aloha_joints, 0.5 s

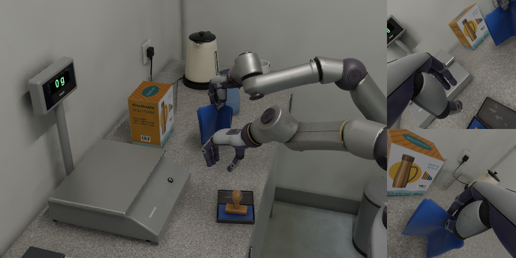R joints -14 37 72 -66 65 83, 672 -301 162, 10 -9 -99, 66 -74 14, 2, tips 20 48 134, 24 67 138, 6 65 137, -13 60 134. L joints -30 26 103 -68 23 61, 589 11 154, 20 -7 -98, -92 32 -21, 34, tips 16 -26 137, 25 -76 138, 6 -76 138, -14 -77 134. Camera 384 1088 927, 22 -83 -52, -97 -26 -1
[-0.527, 0.461, 1.802, -1.184, 0.393, 1.062, 0.32, 0.016, -0.026, 0.137, 0.025, -0.076, 0.138, 0.006, -0.076, 0.138, -0.014, -0.077, 0.134, -0.242, 0.652, 1.248, -1.149, 1.126, 1.457, 0.02, 0.020, 0.048, 0.134, 0.024, 0.067, 0.138, 0.006, 0.065, 0.137, -0.013, 0.060, 0.134]

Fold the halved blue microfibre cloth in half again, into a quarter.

[-0.527, 0.461, 1.802, -1.184, 0.393, 1.062, 0.32, 0.016, -0.026, 0.137, 0.025, -0.076, 0.138, 0.005, -0.077, 0.138, -0.014, -0.077, 0.134, -0.166, 0.657, 1.236, -1.174, 0.730, 1.128, 0.00, 0.021, 0.071, 0.123, 0.022, 0.046, 0.130, 0.005, 0.055, 0.133, -0.013, 0.059, 0.134]
